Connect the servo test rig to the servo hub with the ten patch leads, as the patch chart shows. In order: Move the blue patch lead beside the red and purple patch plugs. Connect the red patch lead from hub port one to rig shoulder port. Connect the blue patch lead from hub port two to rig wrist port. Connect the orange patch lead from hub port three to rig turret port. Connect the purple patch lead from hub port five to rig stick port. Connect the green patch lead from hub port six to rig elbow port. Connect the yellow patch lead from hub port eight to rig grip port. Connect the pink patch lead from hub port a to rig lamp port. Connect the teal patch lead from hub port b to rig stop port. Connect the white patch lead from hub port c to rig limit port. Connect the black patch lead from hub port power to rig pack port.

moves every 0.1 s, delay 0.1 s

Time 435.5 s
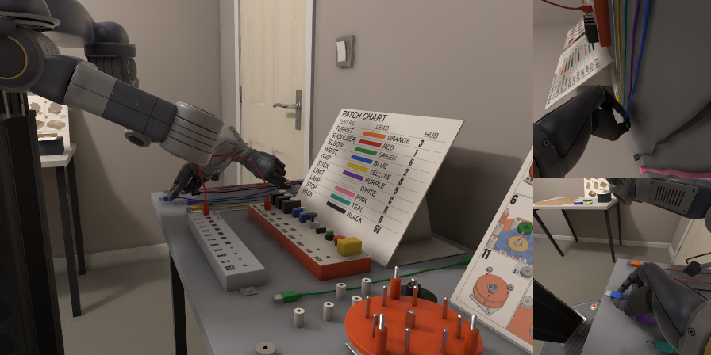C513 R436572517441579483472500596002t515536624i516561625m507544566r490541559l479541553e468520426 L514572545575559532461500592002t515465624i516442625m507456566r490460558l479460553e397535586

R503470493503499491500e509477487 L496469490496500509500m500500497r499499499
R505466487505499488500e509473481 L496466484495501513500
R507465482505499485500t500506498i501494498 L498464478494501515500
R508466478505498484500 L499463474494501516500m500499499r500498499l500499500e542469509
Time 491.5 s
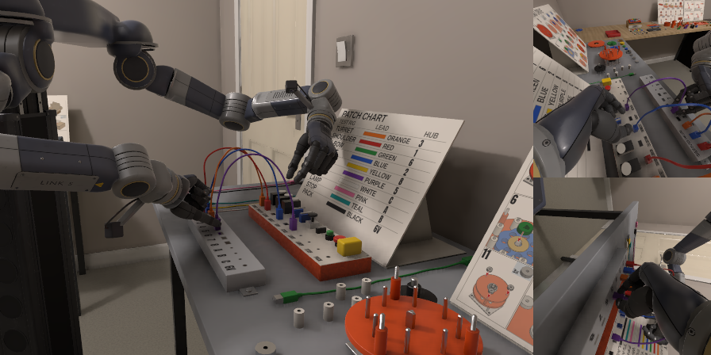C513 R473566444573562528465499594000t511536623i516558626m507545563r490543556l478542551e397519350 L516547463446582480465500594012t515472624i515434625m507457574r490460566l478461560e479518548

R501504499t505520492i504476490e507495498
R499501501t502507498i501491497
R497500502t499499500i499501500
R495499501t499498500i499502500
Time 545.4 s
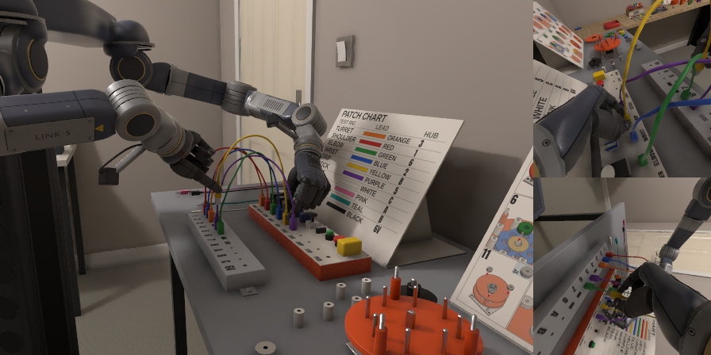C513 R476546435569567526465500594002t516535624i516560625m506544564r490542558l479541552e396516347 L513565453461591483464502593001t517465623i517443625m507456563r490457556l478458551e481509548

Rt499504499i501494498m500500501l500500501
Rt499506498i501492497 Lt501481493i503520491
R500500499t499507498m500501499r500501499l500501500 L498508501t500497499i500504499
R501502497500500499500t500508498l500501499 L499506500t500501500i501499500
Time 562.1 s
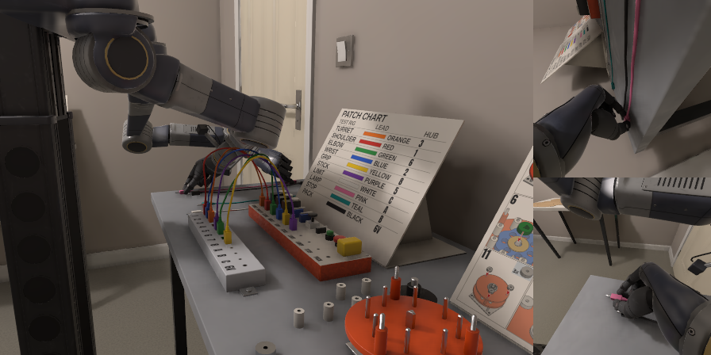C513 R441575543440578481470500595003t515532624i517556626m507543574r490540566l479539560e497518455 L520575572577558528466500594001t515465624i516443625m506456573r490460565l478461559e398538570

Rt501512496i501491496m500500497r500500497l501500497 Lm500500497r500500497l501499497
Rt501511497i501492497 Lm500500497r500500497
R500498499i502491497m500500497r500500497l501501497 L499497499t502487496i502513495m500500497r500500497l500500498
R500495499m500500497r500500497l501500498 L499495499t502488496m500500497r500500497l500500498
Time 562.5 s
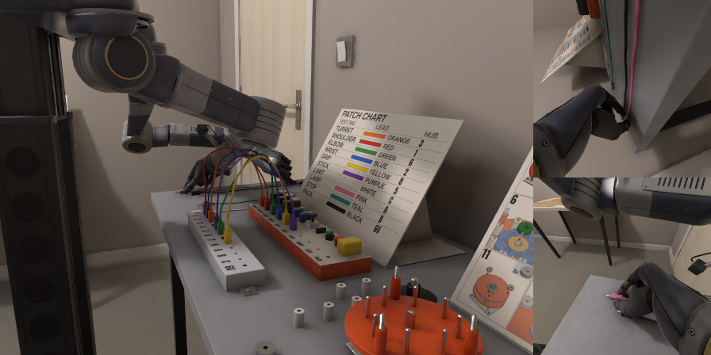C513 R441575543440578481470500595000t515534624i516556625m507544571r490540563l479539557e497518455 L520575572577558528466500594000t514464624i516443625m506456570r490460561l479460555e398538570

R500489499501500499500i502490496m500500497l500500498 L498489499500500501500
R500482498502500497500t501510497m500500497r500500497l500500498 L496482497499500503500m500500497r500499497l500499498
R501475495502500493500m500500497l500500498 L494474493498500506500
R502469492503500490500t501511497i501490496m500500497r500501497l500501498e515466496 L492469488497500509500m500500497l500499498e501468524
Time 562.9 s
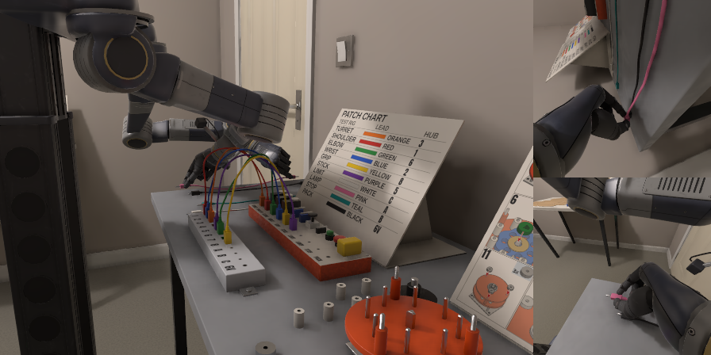C513 R442569543443580482470500595000t515534624i517555625m507544567r490540560l479540554e499515454 L519569571575561527466500594000t515464624i516443625m507456566r490459558l479460553e398535573

R503465486504499488500i501489496m500500497l500501498e517458492 L491465480495500513500m500500497r500499499e505459528
R505465481505499486500t501513496i501488495e516453488 L490464474494500515500e510456527
R506465477506499484500m500501498r499501498l500501499 L489464470494499516500
R506466474505498484500l500501499 L489465468494499516500m500499499r499499499l500499500
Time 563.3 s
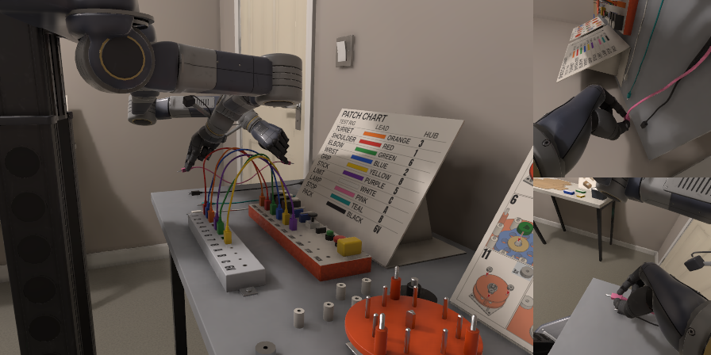C513 R444555537460591488469499595000t515535624i516555625m507544564r490541557l479541552e506497450 L514555562561576522466500594000t515464624i516443625m507456563r490458557l478459551e400518584

R506466473505498484500r500501499 L489465467494500516500
R506466474505499484500e499444481 L489466467494500517500e525461512
R506467474505499484500r500502499 L489466467493500517500e525462510
R506468474505499484500e495458478 L489467468493500516500e527465506
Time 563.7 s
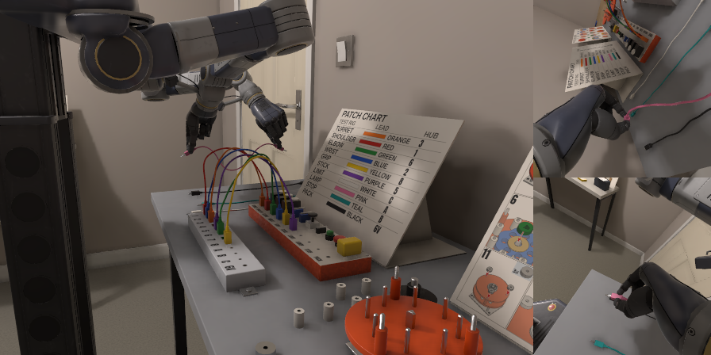C513 R449540526484599495467499594000t515535624i516555625m507545563r490542556l478542551e508473442 L509540548539591515466500594000t515464624i516443625m507455562r490458556l478458551e409500591

R505472476504499485500e499478479 L490470470494500515500
R504476480504499488500e502492482 L492474474496499513500
R503483486503499492500e503499487 L495482482497499509500
R502489491501499494500e502500493 L497489489498500505500
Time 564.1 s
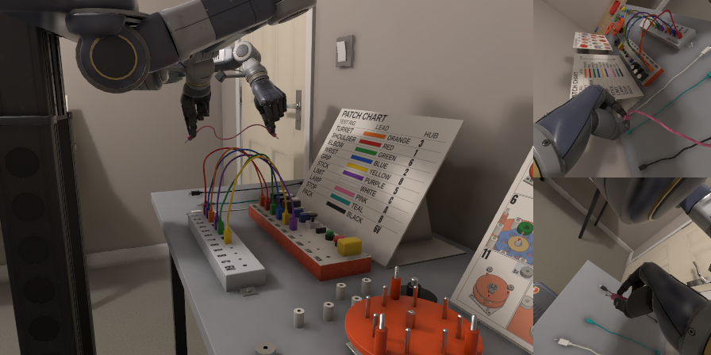C513 R452528517505600502466499594000t515535624i516555625m507545563r490543556l478542551e507460433 L504528536520598508465499594000t515464624i516443625m507455562r490458556l478458551e420486593

R500495496 L497495495
L498498499499500501500
R498500499500500500500 L499499499
hold
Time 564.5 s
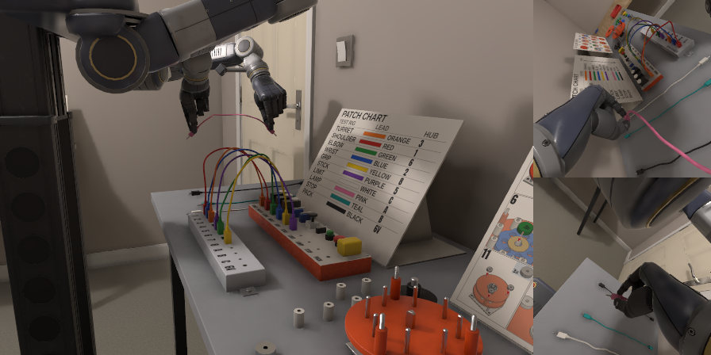C513 R452526515508600503465500594000t515535624i516555625m507545563r490543556l478542551e508460431 L503527534516599506465500594000t515464624i516443625m507455562r490458556l478458551e422484593

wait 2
R499499499
L499500499
hold
L499500499t503487496r500499499
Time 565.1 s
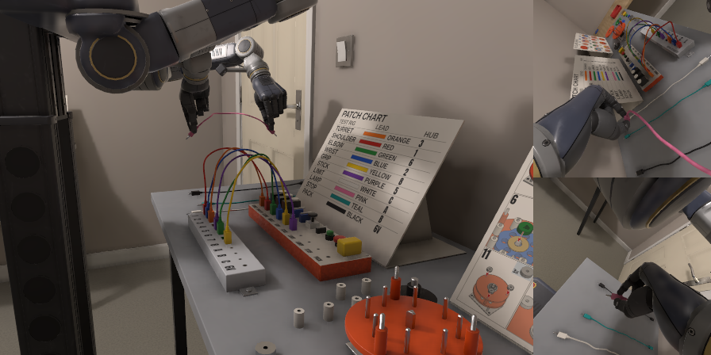C513 R452526515508600503465500594000t515535624i516555625m507545563r490543556l478542551e508460431 L503527534516599506465500594000t515464624i516443625m507455562r490458556l478458551e422484593

hold
hold
hold
Re505511500
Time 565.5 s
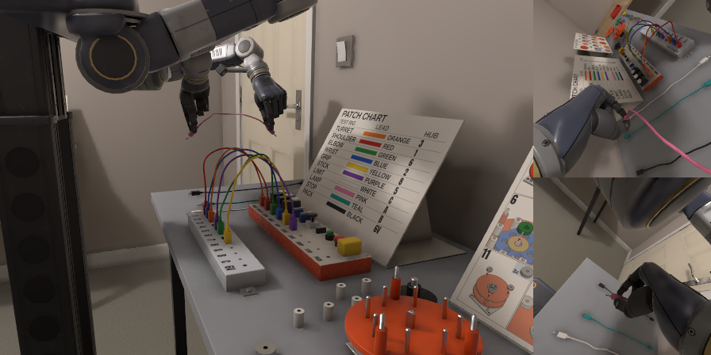C513 R452526515508600503465500594000t515535624i516555625m507545563r490543556l478542551e508460431 L503527534516599506465500594000t515464624i516443625m507455562r490457556l478458551e422484593

Re509522501
Re508523502
hold
hold
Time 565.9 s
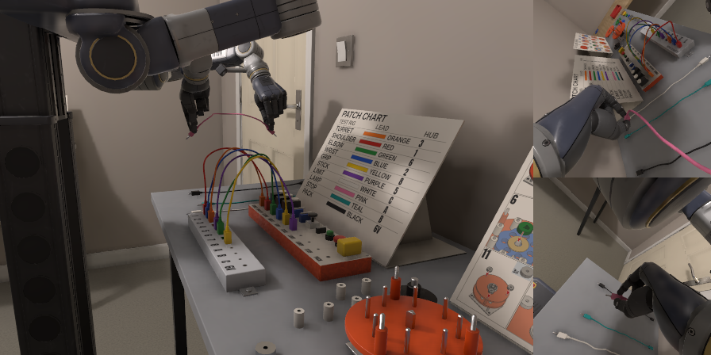C513 R452526515508600503465500594000t515535624i516555625m507545563r490543556l478542551e510467432 L503527534516599506465500594000t515464624i516443625m507455562r490457556l478458551e422484593

R499499499
hold
hold
B500500498
B497502489
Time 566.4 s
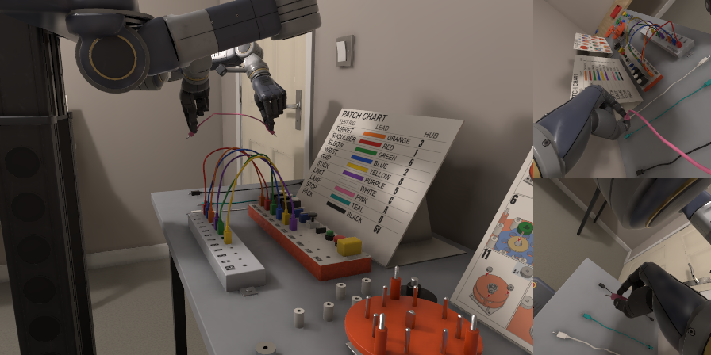C513 R452526515508600503465500594000t515535624i516555625m507545563r490543556l478542551e510467432 L503527534516599506465500594000t515464624i516443625m507455562r490457556l478458551e422484593

B491506474
B486510458
Rt502514496i502488496 B483512446
B481514438
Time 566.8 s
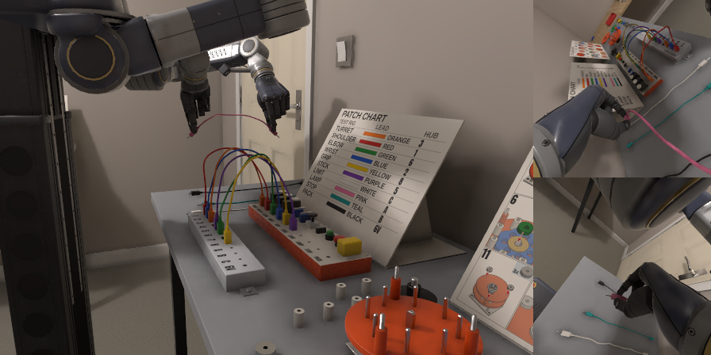C513 R453526513509600502474500597000t515535624i516555625m507545563r490543556l478542551e504467426 L505527527516599504474500597000t515464624i516443625m507455562r490457556l478458551e428484593

B480515436
B481514439
B484511447
B488508460
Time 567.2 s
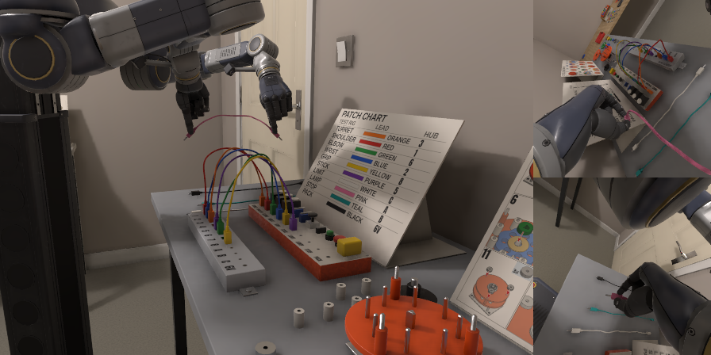C513 R452526509509600500493500600000t515536624i516556625m507545563r490543556l478542551e486467414 L506527513517599501493500600000t515464624i516443625m507455562r490457556l478458551e443484592

B493505477
hold
hold
hold
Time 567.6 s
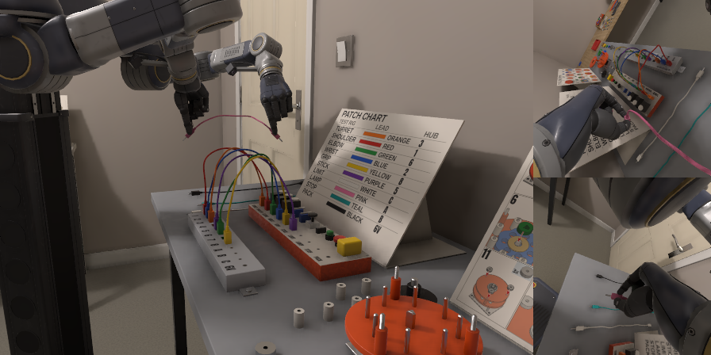C513 R452526508509600500499500600000t515536624i516556625m507545563r490543556l478542551e478468410 L506527508517599500499500600000t515464624i516443625m507455562r490457556l478458551e450484591

hold
hold
R499500493500499499500 L500499494500499501500
R502501485501498497500 L503500486500498503500
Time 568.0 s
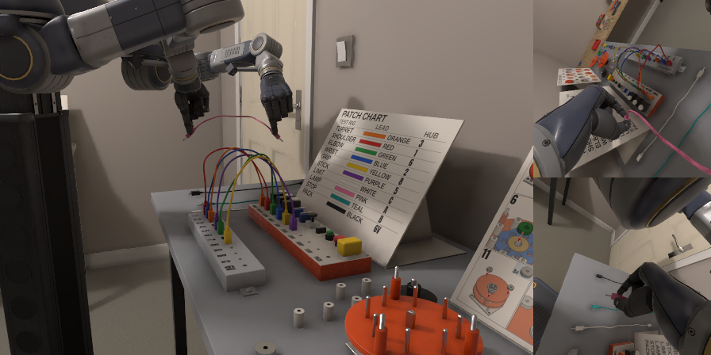C513 R452526508509600500499500600000t515536624i516556625m507545563r490543556l478542551e478467410 L506527508517599500499500600000t515464624i516443625m507455562r490457556l478458551e449484591

R506501474501497495500 L508501473499497505500
R507502463501496494500e491501459 L511502463498495507500e536492481
R509503454502494492500e485504447 L513502455498494509500e541490473
R510504448502493490500e477509438 L514502449498494511500e545493467
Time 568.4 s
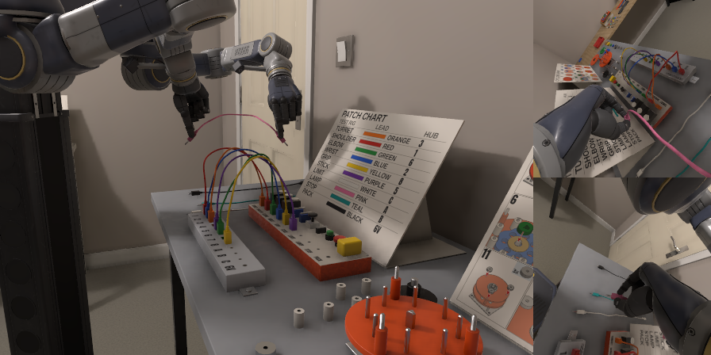C513 R455527495517599502493499600000t515536624i516556625m507545563r490543556l478542551e476468397 L510528496507600499492501600000t515464624i516443625m507455562r490457556l478458551e460482586

R510504446501493490500e468513435 L514502447498493511500e545497464
R510504446501493490500e459518435 L515503447498493511500e540500460
R510504447501493490500e449525436 L515503448498493511500e537502459
R511505446501493490500e438531440 L515503448497492510500e532504457
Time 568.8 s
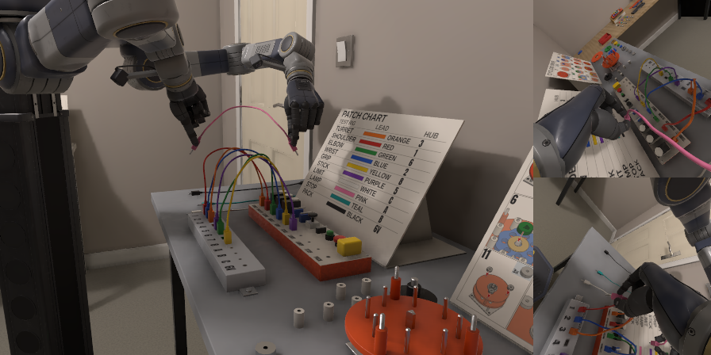C513 R461529471532594508482498598000t515536624i516556625m507545563r490543556l478542551e462474369 L517529472489599496482502598000t515464624i516443625m507455562r490457556l478458551e480480570

R511505446501492490500e429537449 L515503448497492510500e528505455
R511505447501492490500e424541461 L515503449498493511500e525508451
R511505450501493490500e427542476 L514506452498494511500e519512453
R510507455501494491500e435540488 L511510455497494511500e514515455
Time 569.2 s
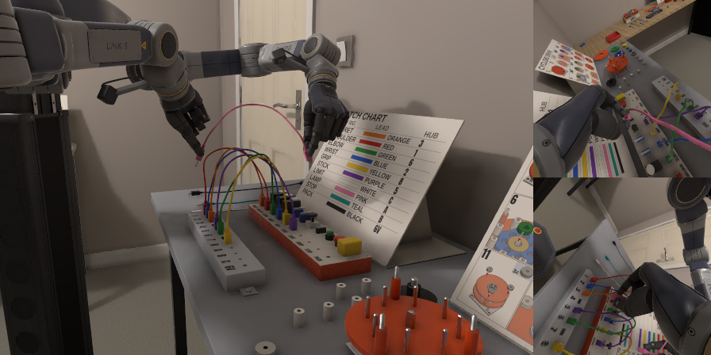C513 R467531448545588515471498596000t515536624i516556625m507545563r490543556l478542551e431490346 L523531449473596491471501596000t515464624i516443625m507455562r490457556l478458551e492482549

R510511464502496491500e447533498 L506518463496495511500e511520464
R510514473502497491500e458530503 L501525472496497511500
R509518483501498492500e470527505 L498532480496498510500
R508520489502500492500e476525509 L495537485496499510500
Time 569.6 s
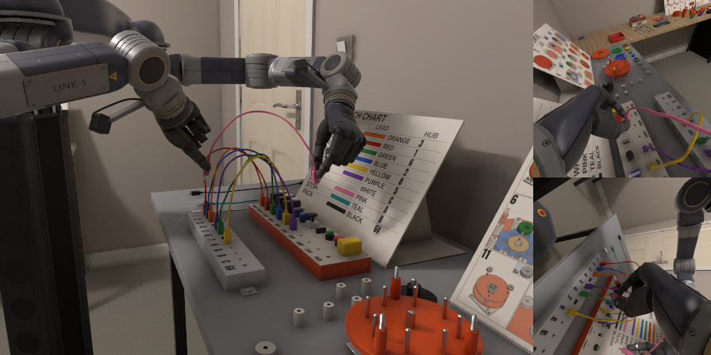C513 R472536434556580522465499594000t515536624i516556625m507545563r490543556l478542551e405506344 L525540433457589485466499594000t515464624i516443625m507455562r490457556l478458551e497490532

R508520492502500492500 L494536489496500509500
R507520493502500492500 L494532492497500506500
R506518494502500492500 L496525496498499503500
R505515495502500493500 L497518499
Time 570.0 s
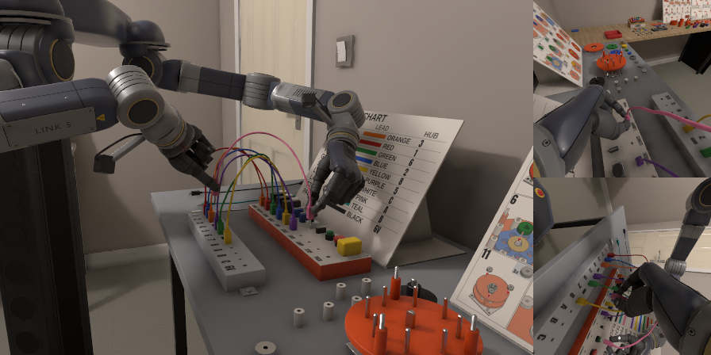C513 R476544430565572525465500594000t515536624i516556625m507545563r490543556l478542551e395517348 L522555428447582481465500594000t515464624i516443625m507455562r490457556l478458551e497503525

R503511497502500496500 L498512501
R502506499501500498500 L498507501
R501502500 L499502501
hold
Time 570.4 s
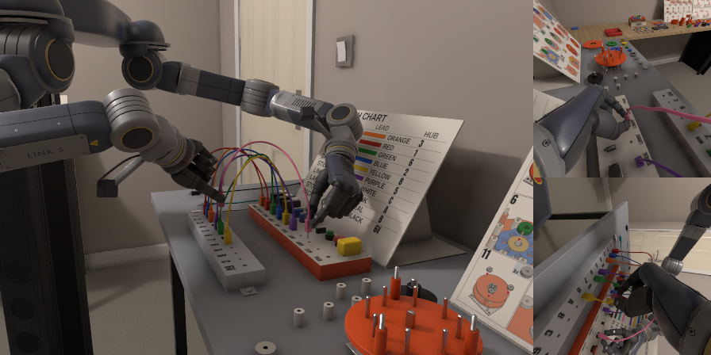C513 R478548428570567526465500594000t515536624i516556625m507545563r490543556l478542551e389523353 L522560427447582480465500594000t515464624i516443625m507455562r490457556l478458551e496507524

R499500501
L499499501
hold
hold
hold
R499499502 L499499502
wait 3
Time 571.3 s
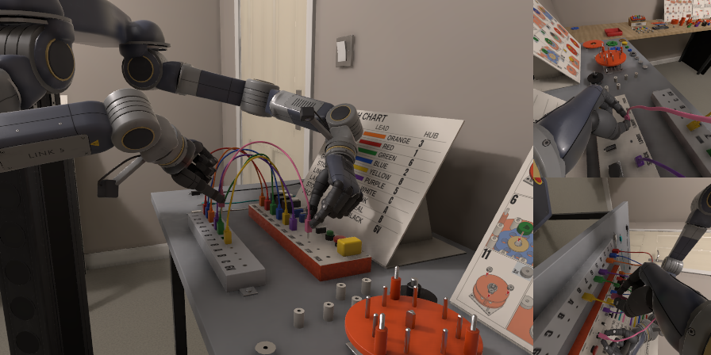C513 R478549429569567526465500594000t515536624i516556625m507545563r490543556l478542551e389523352 L522560428447582480465500594000t515464624i516443625m507455562r490457556l478458551e496507524

Lt501487496
hold
hold
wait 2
L500501501
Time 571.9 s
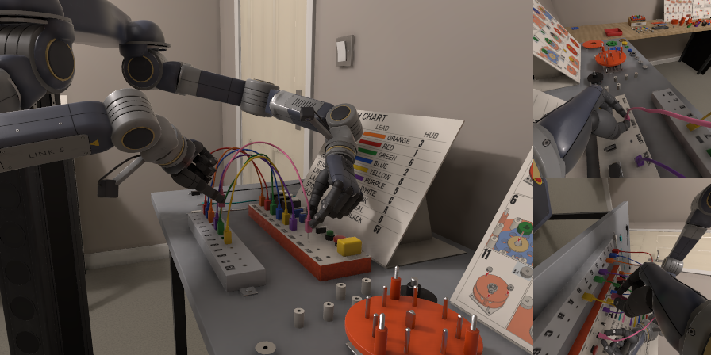C513 R478549429569567526465500594000t515536624i516556625m507545563r490543556l478542551e389523353 L522560428447582480465500594000t515464624i516443625m507455562r490457556l478458551e496507524

L501503500
L500503500
L499503501
L499504501
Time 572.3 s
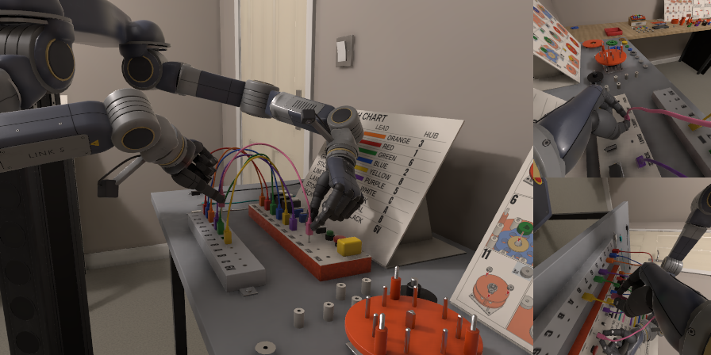C513 R478549429569567526465500594000t515536624i516556625m507545563r490543556l478542551e389523353 L522561427447582480465500594000t515464624i516443625m507455562r490457556l478458551e496508523

L500505501
L499503501
hold
hold
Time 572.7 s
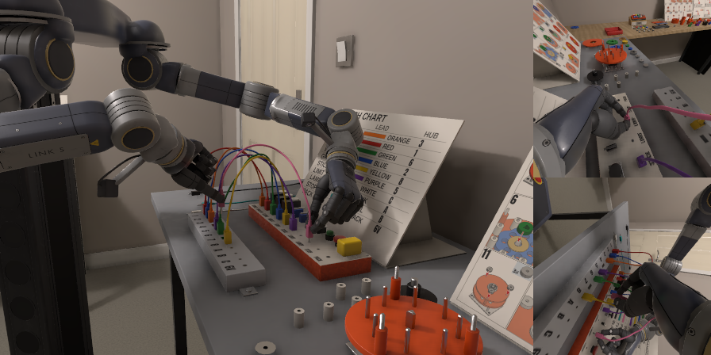C513 R478549429569567526465500594000t515536624i516556625m507545563r490543556l478542551e389523353 L522563427447582480465500594000t515464624i516443625m507455562r490457556l478458551e496509523

hold
L499502501t502480492i503519492m500500501r500500501
L499504502t503474488i505525488
L498506502
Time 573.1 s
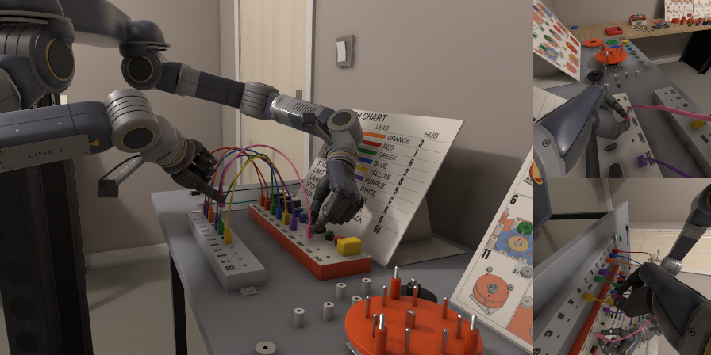C513 R478549429569567526465500594000t515536624i516556625m507545563r490543556l478542551e390523352 L523563427447582480464500593000t515463624i516443625m507455563r490457556l478458551e495509523

L498507502i505526488r500500499e500501498
L498507502m500500499e501501497
L498509502
L498512502
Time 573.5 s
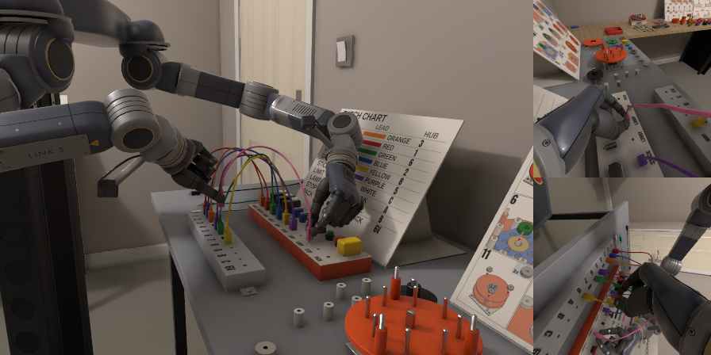C513 R478549429570567526465500594000t515536624i516556625m507545563r490543556l478542551e389523353 L523564428447582479464501593000t516462623i516443625m507455563r490457556l478458551e495509523

L498514503501501500500
L497514503
hold
hold
R501500500 L498508501t501487496i502514495
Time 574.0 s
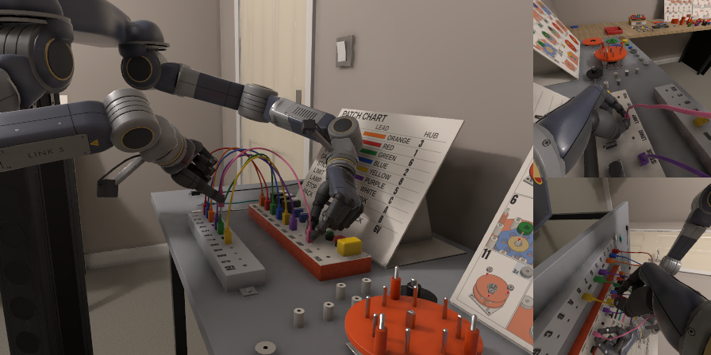C513 R478549429570567526465500594000t515536624i516556625m507545563r490543556l478542551e390523352 L523566428446582479465501594000t516462623i517443625m507455562r490457556l478458551e495511522

R501501498500500499500 L498506501t499500500i500501500
R502502496 L498503500t500501500i500499500
R502502495500500499500 L498500499t499502500i499497500
R502502494 L498496499t500503500i500497500
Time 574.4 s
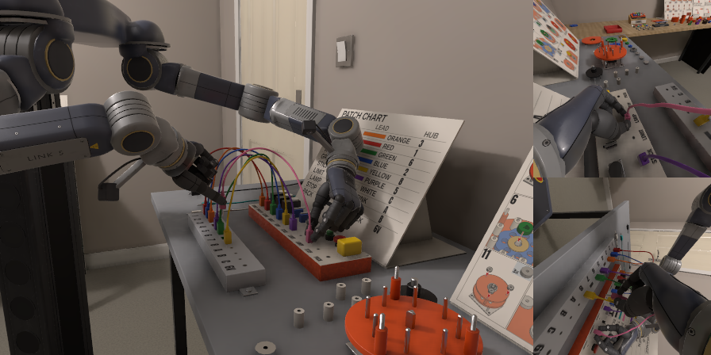C513 R479549427570566526465500594000t515536624i516556625m507545563r490543556l478542551e389524353 L523566428446582480465500594002t517465624i517442626m507455562r490457556l478458551e495511522

R502502494501500499500 L499495500i500496500
R503502494 L501494501t500502499
R503503494500500499500e499500500 L503491502
R503503494500500499500e499500500 L506484504
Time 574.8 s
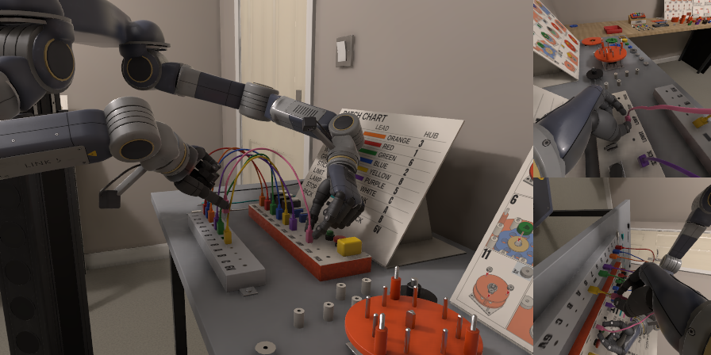C513 R480550424571565527465500594000t515536624i516556625m507545563r490543556l478542551e388525354 L523564427446582480465500594007t516468623i517438626m507455562r490457556l478458551e495510522

R502503494500500498500e498502502 L509477506t499501501i499499500m500501505r500502504l501502503
R502503494 L508472509m500502507r500501504l500501503
R502504495500500499500 L505470513t499501501m500501508r500502507l500502505e503484510
R502506496 L499476521m499500504l500501503e501486521
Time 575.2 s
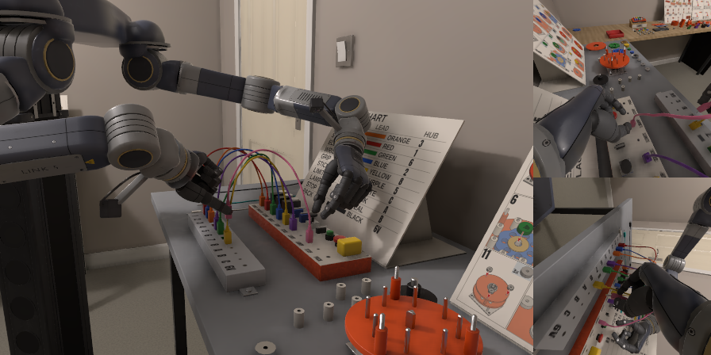C513 R482552421572563527465500594000t515536624i516556625m507545563r490543556l478542551e386526355 L527554430446582480465500594008t515469624i516436626m507456568r490459560l478459554e496505523

R501510497t501512496i502486495 L492483529m499499503r500500503e498491532
R500513499 L488489534m500500502r500500502l501500502e495496537
R500514501 L487493535m500500502r500500502e492498537
R500511501 L489496528m500500502
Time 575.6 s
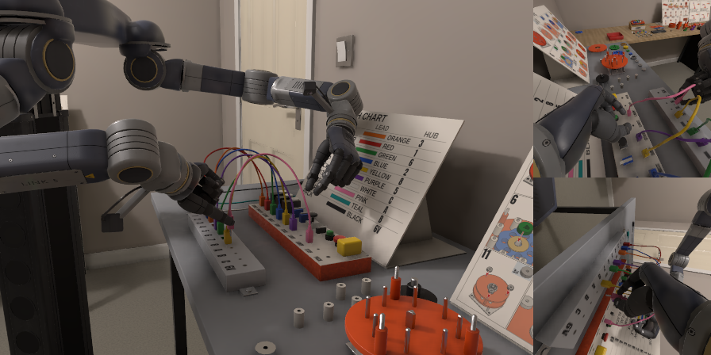C513 R482557420573563527465500594000t515535624i516556625m507545563r490543556l478542551e386528356 L524547443447582480465500594009t515470624i516436626m506456572r490459564l478461557e496501536

R499507501 L493497518m500500502r500500501l500500502
R499504500 L496499508r500500501
hold
hold
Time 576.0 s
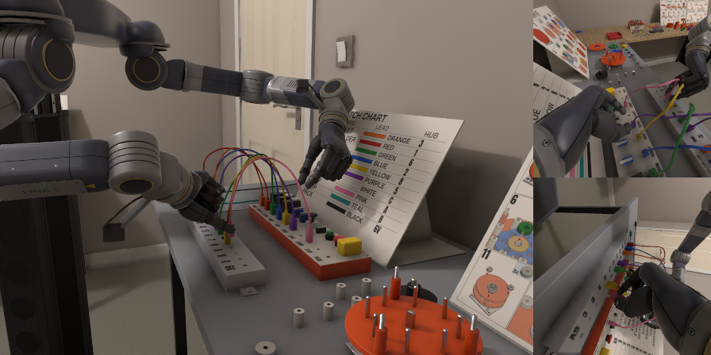C513 R482560420573563527465500594000t515535624i516556625m507545563r490543556l478542551e385529357 L521547449446582480465500594009t515470624i516436626m506456574r490460566l478461559e493500545

hold
hold
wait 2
R500501500505500501500
R500504499509500503500
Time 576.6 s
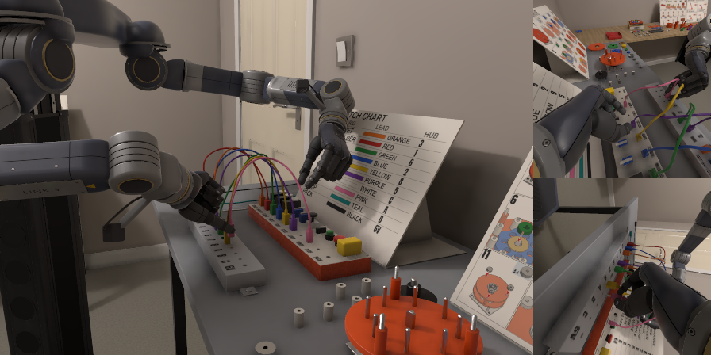C513 R482560420572563528465499594000t515535624i516556625m507545563r490543556l478542551e385529357 L521547449446582480465500594009t515470624i516436626m506456574r490460566l478461560e493500545

R500504500
R500504501
R499505501500500500500
R499505500
